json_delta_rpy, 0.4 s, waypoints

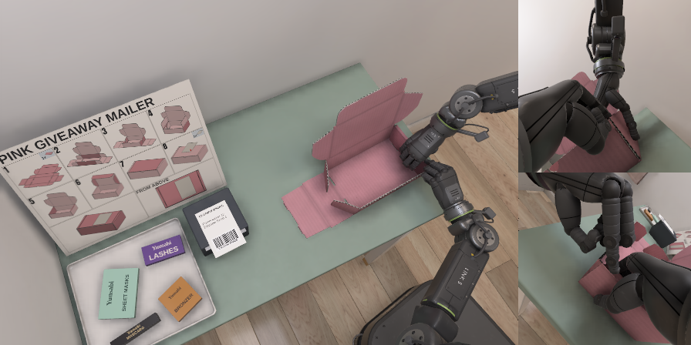R 508 -86 802, 0 -3 -100, -4 100 -3, 7, tips 12 32 104, 18 53 105, 3 51 106, -11 48 102, -23 48 92. L 475 -79 844, 81 -18 -56, -54 12 -83, 0, tips 18 -37 67, 13 -51 107, 5 -36 63, -9 -34 55, -19 -33 51. Base. Camera 372 501 1738, 34 -24 -91, -58 -81 0

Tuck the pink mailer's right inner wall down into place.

{"right": {"position": {"x": 3.0, "y": -0.1, "z": 0.0}, "rotation": {"roll": -0.1, "pitch": 0.1, "yaw": -0.1}, "grip": 0.22, "thumb": {"thumb_x": 0.1, "thumb_y": -6.6, "thumb_z": 0.0}, "index": {"index_x": 0.0, "index_y": 6.1, "index_z": 0.0}, "middle": {"middle_x": 0.0, "middle_y": 6.6, "middle_z": -0.3}, "ring": {"ring_x": 0.3, "ring_y": 7.3, "ring_z": 0.0}, "little": {"little_x": 0.1, "little_y": 7.4, "little_z": 0.0}}, "left": {"position": {"x": 3.9, "y": 4.1, "z": -12.3}, "rotation": {"roll": 0.6, "pitch": 1.3, "yaw": 0.4}, "thumb": {"thumb_x": -0.6, "thumb_y": -0.4, "thumb_z": -0.1}, "index": {"index_x": 6.6, "index_y": 33.1, "index_z": -15.0}, "middle": {"middle_x": 0.2, "middle_y": -0.5, "middle_z": 0.6}, "ring": {"ring_x": 0.0, "ring_y": 0.4, "ring_z": 0.5}, "little": {"little_x": 0.1, "little_y": 0.0, "little_z": 0.0}}, "base": {"forward": 0.0, "left": 0.1, "turn_left": 0.0}}
